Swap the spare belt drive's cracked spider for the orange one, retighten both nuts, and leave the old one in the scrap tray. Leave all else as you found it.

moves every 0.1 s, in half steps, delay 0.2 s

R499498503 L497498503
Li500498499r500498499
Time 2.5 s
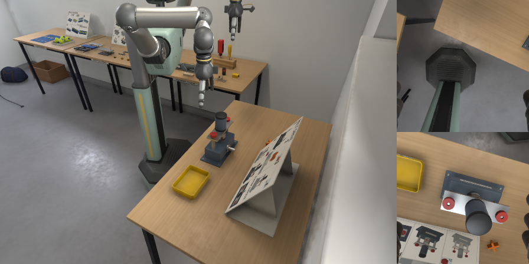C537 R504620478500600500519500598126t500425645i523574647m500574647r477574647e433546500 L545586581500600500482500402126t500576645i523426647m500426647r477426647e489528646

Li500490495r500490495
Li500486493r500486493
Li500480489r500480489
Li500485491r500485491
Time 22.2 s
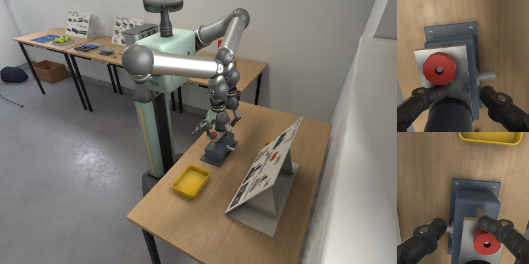C537 R518662458500600500407500536033t500474645i523602629m500524647r477602629e451564436 L533663489500600500576500435032t500526645i523399631m500476646r477399631e547563558

L496498499
R499498503
hold
hold
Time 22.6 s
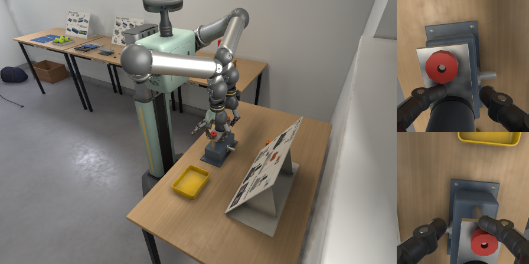C537 R517662457500600500407500536033t500474645i523602629m500524647r477602629e450564436 L531662488500600500576500435033t500526645i523399631m500476646r477399631e546563558

hold
R470498519 L477498525
R450498538 L463498551
R466496573 L491496579
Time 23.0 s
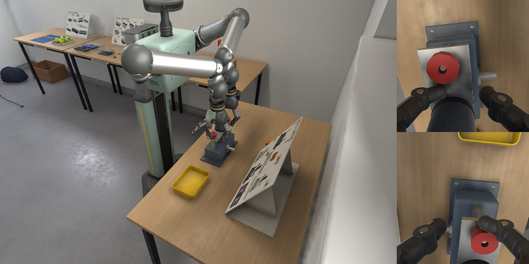C537 R516662458500600500407500536033t500474645i523602629m500524647r477602629e448565435 L531662489500600500576500435033t500526645i523399631m500475646r477399631e547563559

R498498594e544482519 L530494587
R530500564t500505499 L552500548
R544498504t500511498 L542500488t500490498
R525496437 L504500431t500495499
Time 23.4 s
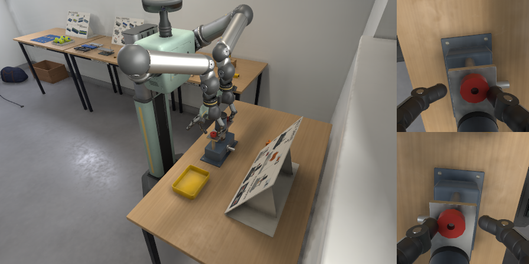C537 R512662472500600500407500536040t500467646i523602629m500524647r477602629e454562438 L532662503501600500576500434039t500532646i523399631m500475646r477399631e555561570

R490500404t500502500 L461504412
R463500441e452508485 L445504456t500499500
R453502506m500490498e466500493 L457502523m500510499e504492511
R475498570m500497499e503492503 L498496579m500503500
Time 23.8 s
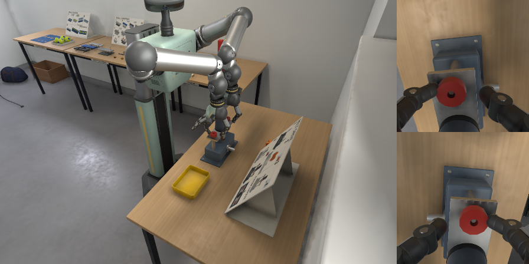C537 R515661460500600500407500536038t500474645i523602629m500529648r477602629e448564436 L531662491500600500576500435038t500526645i523399631m500470647r477399631e548564559

R506494597e546484518 L534490594
R536498562 L553496549t500497499
R544498500t500510498 L538498487t500491498
R524494435 L499500429t500496499
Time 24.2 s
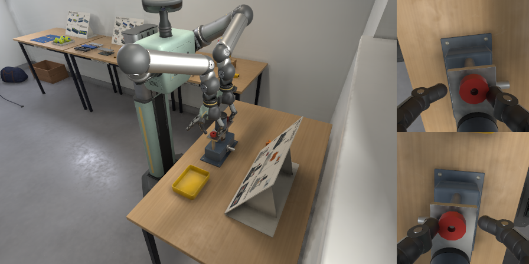C537 R512662471500600500407500536039t500467646i523602629m500524646r477602629e454562438 L533662503500600500576500434038t500531646i523399631m500475647r477399631e555561570

R493496407t500502499 L462502407t500499500
R465498442e455506486 L446500455
R453502506m500488498e461500490 L457500521m500509498
R470500574m500496500e501494504 L498494579m500503499
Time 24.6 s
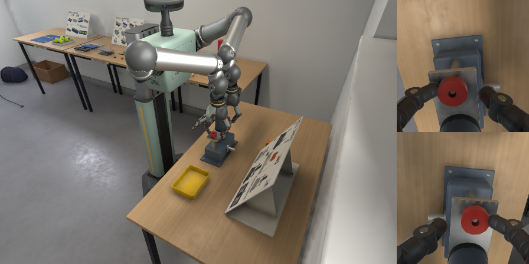C537 R515661460500600500407500536038t500474645i523602629m500530647r477602629e448564436 L531662491500600500576500435037t500526645i523399631m500471647r477399631e547564559

R499498602m500499500e544486517 L535490596m500501500
R531500565 L550496548
R544498498t500509499m500501500 L535500484t500490498
R527496431t500504500 L497500425t500495499
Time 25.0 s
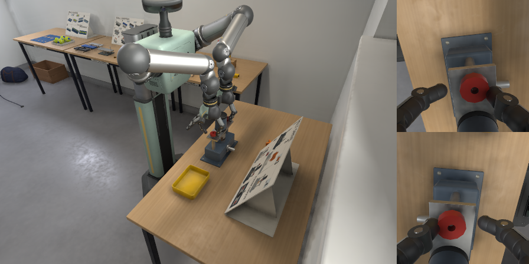C537 R512662472500600500407500536037t500469645i523602629m500524646r477602629e454562438 L532662503500600500576500435039t500532646i523399631m500476646r477399631e555562570

R496498402t500501500 L463502411t500498500
R468498443e457506485 L448502459
R457500511m500489499e466500493 L459502529m500507498
R475498574m500497500e504492505 L498496581m500502500e535486553
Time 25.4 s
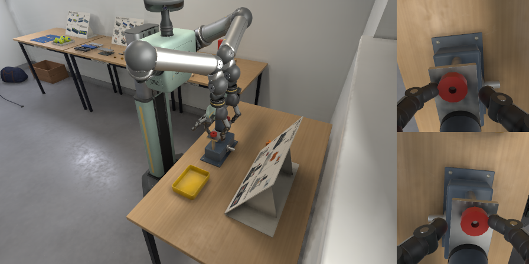C537 R515661459500600501407500536038t500474645i523602629m500529647r477602629e448564436 L530662490500600500576500435036t500526645i523399631m500472647r477399631e548564559

R503496601e544486517 L534492594e546482571
R531500559e553490518 L553496549
R543502496t500507499 L538498487t500489498
R524498435t500503500 L501500428t500495499
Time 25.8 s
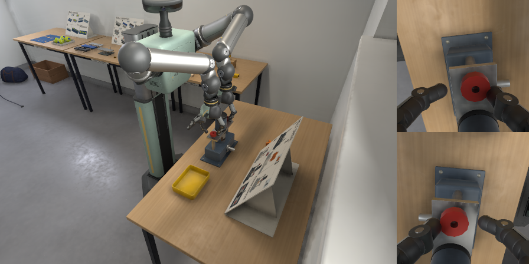C537 R513661472500600500407500536037t500470645i523602629m500524647r477602629e454561438 L532662503500600500576500435039t500532646i523399630m500475647r477399630e555561570

R490500410t500501500 L464506415t500498500
R460500446 L449502463m500503499
R453500510m500490498e463502492 L460500526m500506499
R476498572m500497499e506490506 L499494577
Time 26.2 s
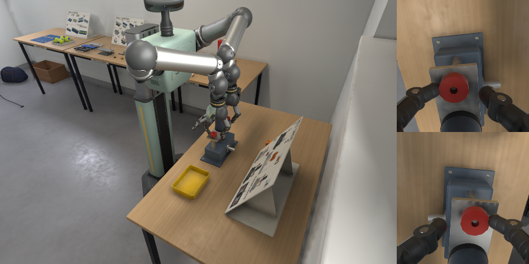C537 R515661460500600501407500536038t500474645i523602629m500529648r477602629e448564436 L530662491500600501576500435035t500526645i523399630m500473647r477399630e548564559

R506498597e546484518 L533490590t500501500m500501500
R531502559e553490518 L550494548t500497499
R541500496t500508498 L535498486t500490498
R523496433t500503499 L501500428t500496499
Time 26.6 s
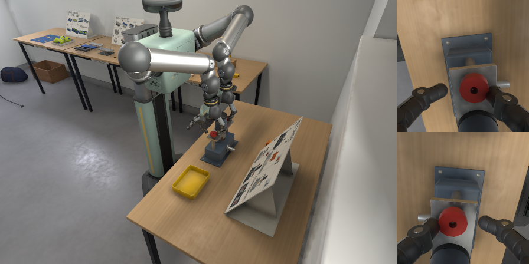C537 R513662472500600500407500536037t500469646i523602629m500524646r477602629e454561438 L532661503500600500576500435038t500532646i523399630m500476647r477399630e555562570

R493498407 L466504412
R467500454499506498500 L457504466500506500500
R462502519499512498500m500491499 L468504530500510500500m500506499
R486500545498514501500m500497500e503494503 L497500547498512501500m500502500
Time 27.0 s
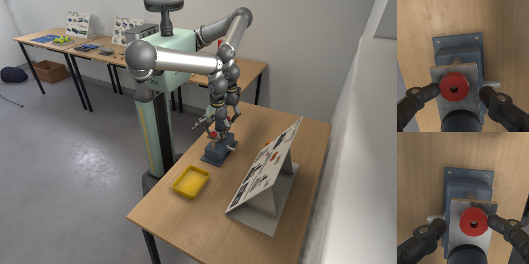C537 R515661460500600501407500536037t500474645i523602629m500529647r477602629e449564436 L530662491500600501575500434035t500526645i523399630m500473647r477399630e548564560

R512498536498512501500m500499500 L519498531498512501500
R514500516 L518500509498508501500
R503502501
L495500498
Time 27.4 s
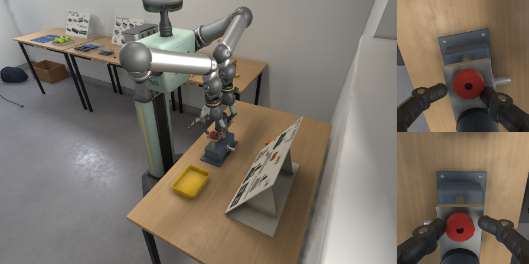C537 R514662467500600500410500545033t500473645i523602629m500524647r477602629e451563437 L531662497500600500569500428033t500527645i523399630m500476647r477399630e552563564

hold
hold
L502498506
R504498505 L504498505
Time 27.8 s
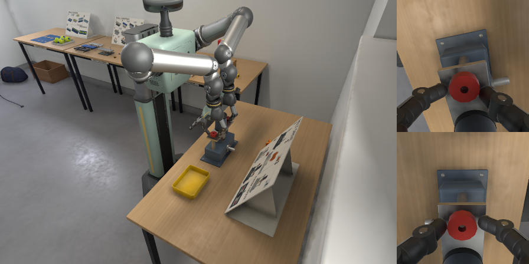C537 R513662466500600500411500545033t500473645i523602629m500524647r477602629e450563437 L530662496500600500569500427033t500526645i523399630m500476647r477399630e552563564

R504498505500502500500 L504500505e496494499
L504500505e496494499
R501498504 Le499500498
hold
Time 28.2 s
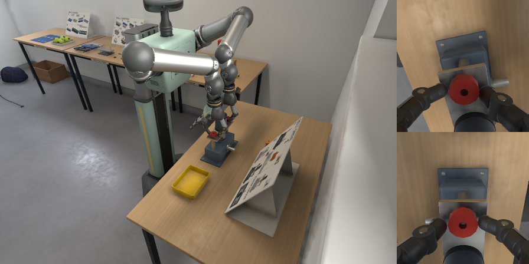C537 R514662466500600500411500546033t500473645i523602629m500524647r477602629e451563437 L531663497500600500569500428033t500526645i523399630m500476647r477399630e551562565

hold
R499498503
hold
Rt500501500m500498500 Lt500498500m500503500
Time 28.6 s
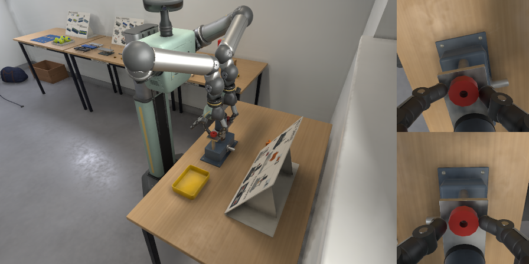C537 R515662466500600500411500546033t500473645i523602629m500524647r477602629e451563437 L531663497500600500569500428033t500526645i523399630m500476647r477399630e552562565

R496500501t500504500m500495500 Lt500495500m500506500
R494500502 L501500504t500495500
R496500501t500504500m500501500 Lt500499500i500499499m500503499r500499499
Rt500505499i500499501m500492498r500499501 Lt500489496i500501500m500518493r500501500
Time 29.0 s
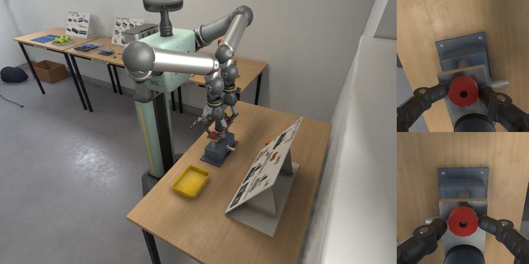C537 R514662466500600500411500545030t500475645i523602629m500522647r477602629e451563437 L531662497500600500569500428029t500525645i523399630m500478647r477399630e552562565

Rt500514495i500497503m500477491r500497503 L501500504t500480492i500504503m500532485r500504503
Rt500523490i500495505m500464482r500495505 Lt500474488i500506505m500538479r500506505
Rt500525489i500494505m500463480r500494505 Li500505504r500505504
R499498503500496500500t500525489i500494505m500463480r500494505 L501498504500496500500t500474489i500504503m500538479r500504503
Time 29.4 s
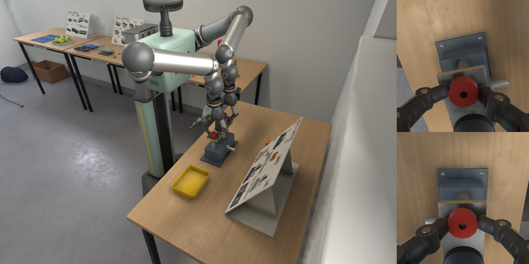C537 R514662466500600500411500545026t500477644i523601630m500520646r477601630e451563437 L532663497499600500569500427025t500523645i523404635m500480646r477404635e552562565

R499496503500482500500i500494505r500494505 L502498506500484500500t500475489
R499496504500470500500i500493505r500493505 L502498506499470498500i500503502r500503502
R499496504500468500500i500493505r500493505 L502496506501468497500
R501494504498474501500 L502496506502472499500
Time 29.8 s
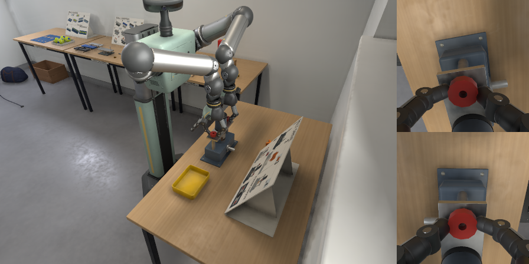C537 R514662466500600501407500537025t500478644i523594636m500520646r477594636e451563437 L532663497499600500574500433025t500522644i523409639m500480646r477409639e552563565

R501494504498486501500i500496503r500495503 L502496506500484500500i500502501r500502501
R501494504 L503496508
Ri500499500 L503496508i500503502r500503502
Ri500501499r500498501 L502496506i500503502r500503502
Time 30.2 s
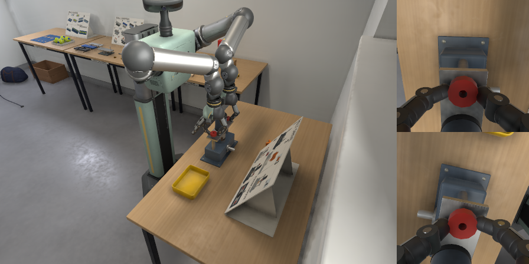C537 R514662466500600500403500522025t500478644i523588641m500520646r477587641e451562437 L532662497500600500584500446025t500522644i523412640m500480646r477412640e553564565

R499498504
Rr500498501 Li500501500r500501500
hold
Rr500497501 Li500501500r500501500
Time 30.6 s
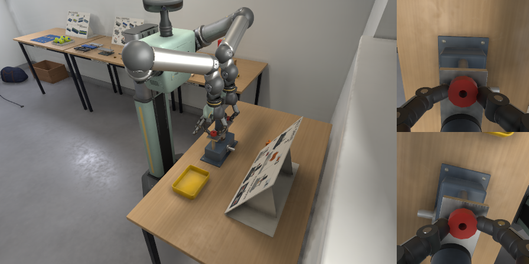C537 R514662466500600500403500523025t500478644i523584643m500520646r477584642e451562437 L532662497500600500584500446025t500522644i523415642m500480646r477415642e553564565

R499498503 Li500503502r500503502
Li500504502r500504502
R499498503r500496501
hold
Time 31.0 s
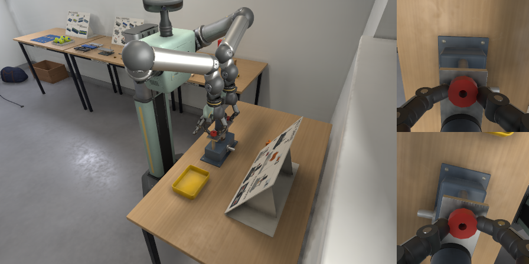C537 R514662466500600500403500523025t500478644i523584643m500520646r477581644e451562437 L532662497500600500584500446025t500522644i523416643m500480646r477416643e553564565

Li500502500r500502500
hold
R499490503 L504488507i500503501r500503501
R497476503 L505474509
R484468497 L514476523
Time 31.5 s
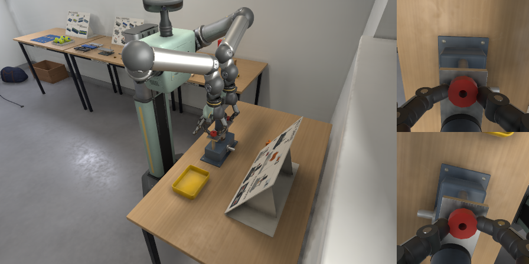C537 R514661466500600500403500523025t500478644i523584643m500520646r477577645e451562437 L532662497500600500584500446025t500522644i523421644m500480646r477421644e553564565

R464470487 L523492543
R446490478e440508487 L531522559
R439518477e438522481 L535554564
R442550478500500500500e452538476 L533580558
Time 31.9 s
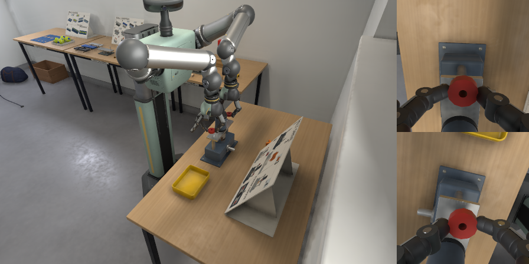C537 R509656464500600500403500522025t500478644i523584643m500520646r477577645e441561436 L536659503500600500584500446024t500522644i523423645m500480646r477423645e557563573

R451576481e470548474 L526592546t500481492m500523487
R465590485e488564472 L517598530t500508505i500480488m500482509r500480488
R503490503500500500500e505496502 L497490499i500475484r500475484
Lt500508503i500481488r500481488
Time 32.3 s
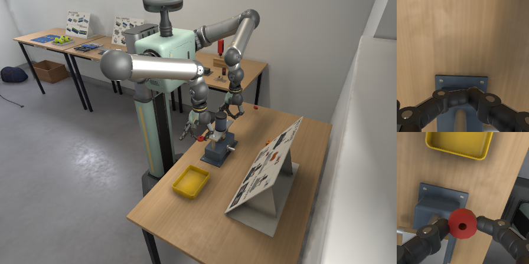C537 R497669459500600500403500522025t500478644i523584643m500520646r477577645e433573430 L542678514500600500584500446000t500511641i523422645m500499639r477422645e565574577

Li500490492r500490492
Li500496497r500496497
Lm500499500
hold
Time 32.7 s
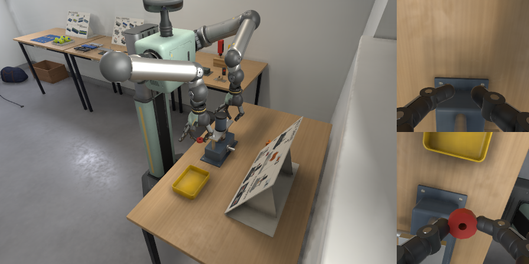C537 R498665460501600500403500522025t500478644i523584643m500520646r477577645e434568432 L541674514500600500584500446018t500519645i523399631m500483647r477399631e564570577

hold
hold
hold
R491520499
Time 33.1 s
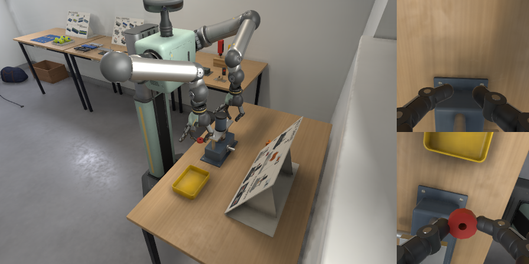C537 R498665459500600500403500522025t500478644i523584643m500520646r477577645e434568432 L542674513500600500584500446020t500520645i523397629m500482647r477397629e564570577

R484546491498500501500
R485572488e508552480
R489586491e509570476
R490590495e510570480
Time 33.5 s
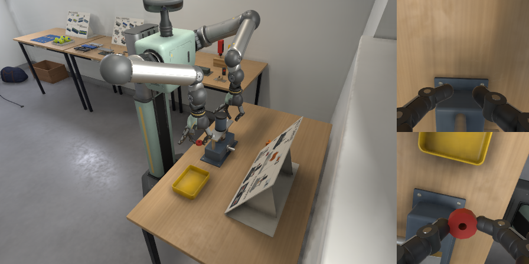C537 R496673458500600500403500522025t500478644i523584643m500520646r477577645e434575430 L542674513500600500584500446020t500520645i523397629m500482647r477397629e564570577

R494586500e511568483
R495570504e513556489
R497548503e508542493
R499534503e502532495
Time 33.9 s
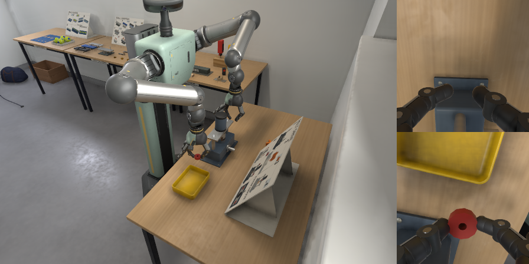C537 R495692457499600500403499522025t500478644i523584643m500520646r477577645e437589426 L542674513500600500584500446020t500520645i523397629m500482647r477397629e564570577

R497522503e501522497
R499508503e499512498
R499500503
hold
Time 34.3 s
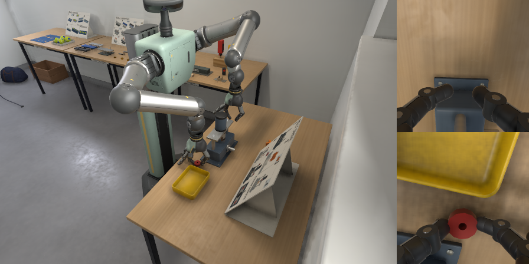C537 R494699457500600500403500522024t500478644i523584643m500520646r477577645e437594425 L542674513500600500584500446020t500520645i523397629m500482647r477397629e564570577

hold
Rt500513496i500502499m500480493 L517492518498482501500t500504500m500496500
R501502502t500501500i500501500m500499500 L534484531497462503500t500507500m500493500
R501500502t500499500m500501500 L548478541497450503500t500510500m500490500
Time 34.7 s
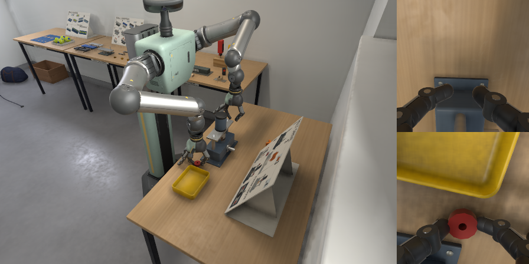C537 R494699457500600500403500522025t500478644i523584643m500520646r477577645e437594425 L542674513500600500585500447020t500520645i523397629m500482647r477397629e565570579

L553476543496446501500t500512500m500489500
R499500503t500499500i500499500m500499500 L554474547496440499500t500512500m500488500
Rt500499500i500501500m500500499r500502499 L554474551496436499500t500512500m500488500e515496567
Rt500494500i500503498m500505500r500506497 L559472556496430499500t500512500m500488500e511494570
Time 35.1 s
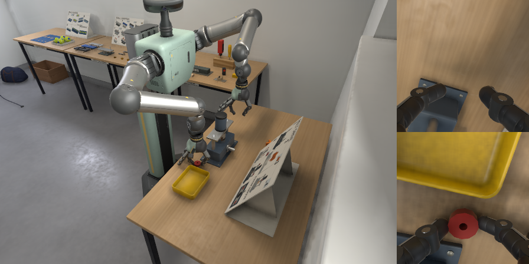C537 R495700457500600500403500522029t500476644i523585643m500523646r477577645e437594425 L553669522499600497599500484041t500530645i523397629m500471647r477397629e570570594

R499496503t500492500i500511493m500507500r500512494 L564468558496426499500t500513500m500488500
R499486503i500511492r500517490 L569470559496426499500t500513500m500488500
R501470502t500497500i500513490m500503500 L573470559497422499500t500513500m500488500e494482561
R503454501500504500500r500510493 L574468561497420497500t500513500m500489500e487474555
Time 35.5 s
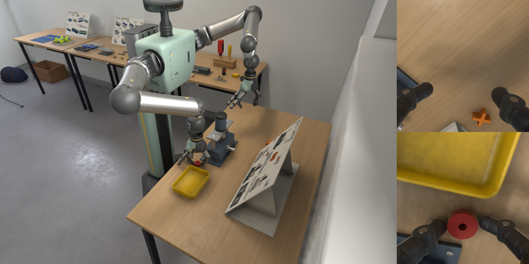C537 R494699457500600500403500522039t500471644i523591639m500527646r477586641e437594425 L567663533502600493593500538069t500544645i523397629m500457647r477397629e572570611

R503440497500508500500i500508493r500507495 L572464562496420495500t500513500m500489500e489482553
R503420497500514500500i500507494r500505496 L573466564498418494500t500513500m500489500e485478543
R507404496500520500500i500504496r500504497 L575466563498418494500t500512500m500488500e486480532
R508396493500522500500i500504496r500503498e491442511 L572466562498420494500t500513499m500488499e488484525
